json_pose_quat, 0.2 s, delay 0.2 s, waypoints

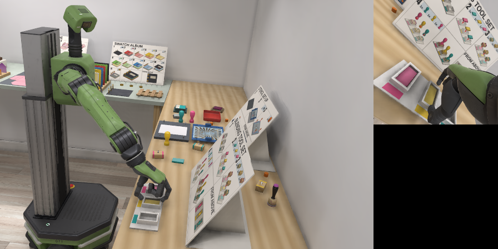R 515 -694 29, -1 -19 -98, 100 -5 0, 37, tips 14 11 116, 16 81 116, 6 44 66, -10 42 58. Base. Camera 573 -1568 675, 3 92 -39, 100 0 10
{"arm": {"position": [0.515, -0.694, 0.029], "rotation": [0.068, 0.722, 0.685, -0.070], "gripper": 0.037, "thumb": [0.014, 0.011, 0.116], "index": [0.016, 0.081, 0.116], "middle": [0.006, 0.044, 0.066], "ring": [-0.010, 0.042, 0.058]}, "base": [0.000, 0.000, 0.000]}

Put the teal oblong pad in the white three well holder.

{"arm": {"position": [0.516, -0.677, 0.063], "rotation": [0.039, 0.691, 0.720, -0.055], "gripper": 0.029, "thumb": [0.016, 0.017, 0.107], "index": [0.016, 0.075, 0.108], "middle": [0.006, 0.043, 0.074], "ring": [-0.010, 0.040, 0.066]}, "base": [0.000, 0.000, 0.001]}
